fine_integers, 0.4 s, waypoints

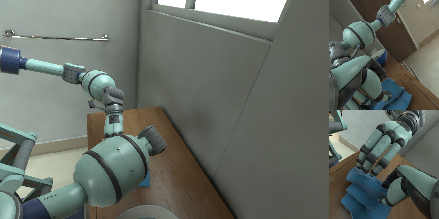R 584 -220 47, 0 0 -100, 0 100 0, 10, tips 15 33 125, 21 58 126, 3 57 126, -13 50 121. L 503 -191 83, -4 -34 -94, 9 94 -34, 39, tips 15 -20 125, 21 -74 126, 4 -74 126, -13 -74 122. Camera 473 -627 548, 37 76 -53, 92 -37 11
58365,-21976,4726,69,31369,10,959,1527,3286,12521,2150,5788,12573,347,5700,12579,-1291,4981,12121,50307,-19131,8341,-1553,-30715,5338,3874,1499,-2003,12470,2085,-7355,12584,414,-7398,12563,-1254,-7413,12184

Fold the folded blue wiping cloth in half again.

58358,-21986,4719,68,31368,9,0,1466,3708,12432,2123,5476,12475,369,5574,12550,-1291,4976,12123,50723,-17922,6105,-2381,-29402,9316,3858,1548,-1962,12469,2081,-7315,12583,419,-7387,12602,-1275,-7433,12208
